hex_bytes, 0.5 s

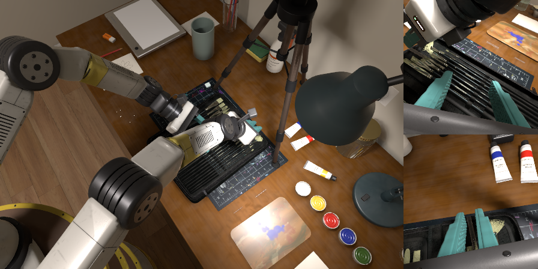R 161 905 497, 53 73 42, 62 0 -78, 17. L 0 877 430, 74 54 -40, -48 0 -88, 60. Camera 956, -3 89 46, 100 3 0

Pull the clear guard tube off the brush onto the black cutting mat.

7BE7BF8CE8137F37DCD86801800801800800800735
